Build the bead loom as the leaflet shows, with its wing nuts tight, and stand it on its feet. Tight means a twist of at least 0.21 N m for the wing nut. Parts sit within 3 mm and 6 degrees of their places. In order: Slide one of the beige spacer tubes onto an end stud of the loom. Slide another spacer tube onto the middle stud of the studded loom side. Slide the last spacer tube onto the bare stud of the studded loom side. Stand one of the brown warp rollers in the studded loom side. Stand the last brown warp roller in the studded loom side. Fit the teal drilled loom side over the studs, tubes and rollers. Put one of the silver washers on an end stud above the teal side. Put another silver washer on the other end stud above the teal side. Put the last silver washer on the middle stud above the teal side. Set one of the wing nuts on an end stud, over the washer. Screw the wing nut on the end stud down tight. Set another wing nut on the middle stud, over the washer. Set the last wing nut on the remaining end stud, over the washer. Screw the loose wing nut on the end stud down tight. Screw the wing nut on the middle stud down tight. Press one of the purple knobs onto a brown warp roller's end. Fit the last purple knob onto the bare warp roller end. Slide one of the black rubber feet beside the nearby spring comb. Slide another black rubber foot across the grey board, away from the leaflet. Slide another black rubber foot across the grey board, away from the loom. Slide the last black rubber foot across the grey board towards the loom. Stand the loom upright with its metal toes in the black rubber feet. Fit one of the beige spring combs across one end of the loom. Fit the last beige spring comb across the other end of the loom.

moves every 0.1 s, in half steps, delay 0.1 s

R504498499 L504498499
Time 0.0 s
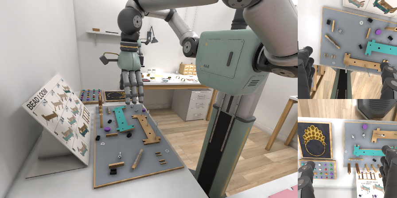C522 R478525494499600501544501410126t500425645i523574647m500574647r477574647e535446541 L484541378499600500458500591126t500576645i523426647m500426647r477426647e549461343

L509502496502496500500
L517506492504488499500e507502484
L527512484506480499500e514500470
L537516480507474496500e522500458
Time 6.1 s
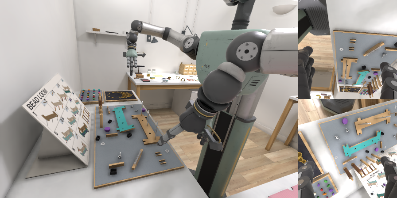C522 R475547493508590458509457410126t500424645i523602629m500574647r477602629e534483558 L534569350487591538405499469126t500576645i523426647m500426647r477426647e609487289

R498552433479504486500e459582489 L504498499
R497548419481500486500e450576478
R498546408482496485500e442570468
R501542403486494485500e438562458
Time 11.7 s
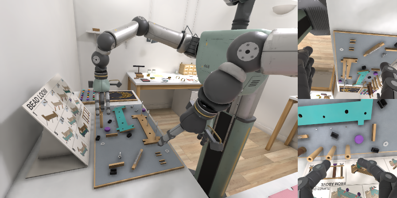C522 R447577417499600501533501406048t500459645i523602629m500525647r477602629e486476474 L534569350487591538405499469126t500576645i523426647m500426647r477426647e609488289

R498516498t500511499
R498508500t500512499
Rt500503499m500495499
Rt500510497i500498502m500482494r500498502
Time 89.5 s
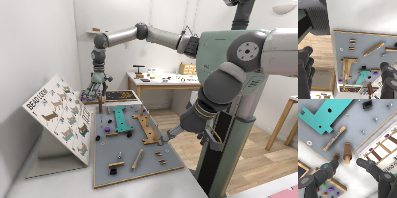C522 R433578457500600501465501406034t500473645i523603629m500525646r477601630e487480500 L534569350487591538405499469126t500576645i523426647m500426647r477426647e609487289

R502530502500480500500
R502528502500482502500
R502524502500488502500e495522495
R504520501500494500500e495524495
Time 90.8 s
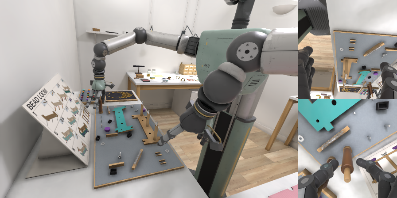C522 R433588457500600501480501402032t500474645i523603629m500524646r477601631e486486499 L534569350487591538405499469126t500576645i523426647m500426647r477426647e609487289

Rt500505500m500496500
Rt500505500m500496500
Rt500505500m500496500
Rt500505500m500496500
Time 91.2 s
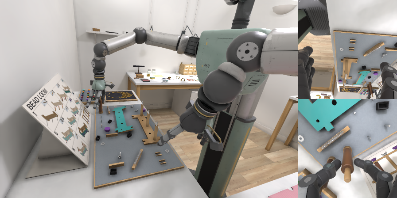C522 R433588457500600501480501402023t500479645i523603629m500520646r477601631e486486499 L534569350487591538405499469126t500576645i523426647m500426647r477426647e609487289

Rt500504500m500496500
Rt500501500m500498500
Rt500503499i500496504m500493498r500499500
Rt500504498i500494505m500493497r500496503
Rt500505498i500494505m500492497r500495504
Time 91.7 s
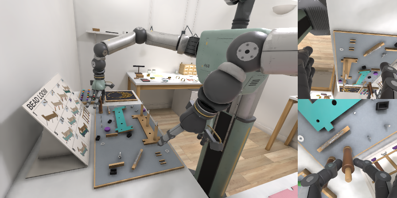C522 R433588457500600501480501402019t500482645i523601630m500518647r477599633e486486499 L534569350487591538405499469126t500576645i523426647m500426647r477426647e609487289

Ri500494505r500497502
Ri500494505r500499501
R502496502i500493505
R502492500i500497502
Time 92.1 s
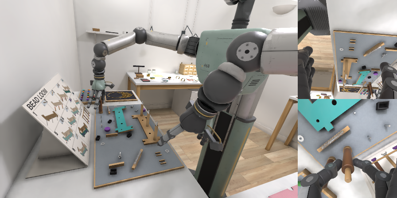C522 R433588457500600501480501402018t500482645i523594636m500518646r477591639e486486500 L534569350487591538405499469126t500576645i523426647m500426647r477426647e609487289

R502488500
R502486500i500499501
R502484502
R502482502
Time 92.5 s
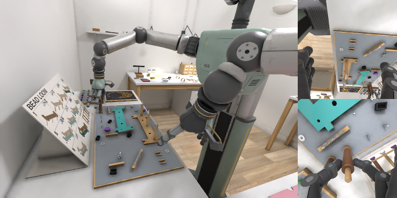C522 R433586457500600501480501402018t500482645i523592638m500518646r477593637e486485500 L534569350487591538405499469126t500576645i523426647m500426647r477426647e609487289

R502482500i500501499r500499500
R502484500
R502486502
R504490501r500496503
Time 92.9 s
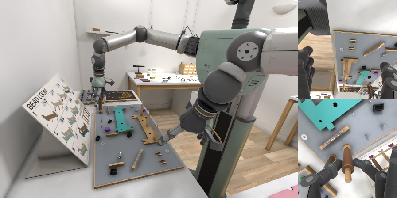C522 R433583457500600501480501402018t500482645i523589640m500518646r477591638e487483500 L534569350487591538405499469126t500576645i523426647m500426647r477426647e609487289

R504494501r500494504
hold
Rr500499500
Rm500493498r500499500
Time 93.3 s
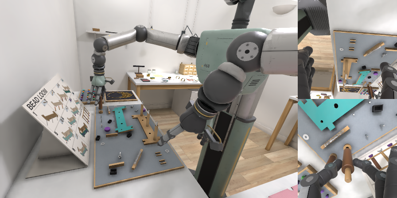C522 R433582457500600501480501402018t500482645i523588640m500518646r477586641e487483501 L534569350487591538405499469126t500576645i523426647m500426647r477426647e609487289

R502496500
R504488501r500498501
R508476500
R512464499
R518458498
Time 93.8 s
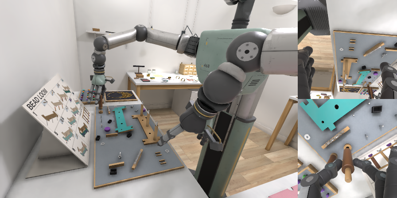C522 R434579457500600501480501402018t500482645i523588640m500518646r477585641e487481502 L534569350487591538405499469126t500576645i523426647m500426647r477426647e609487289

R530462487
R540472475500502500500
R549486463500504500500
R554494455500506500500e500492492
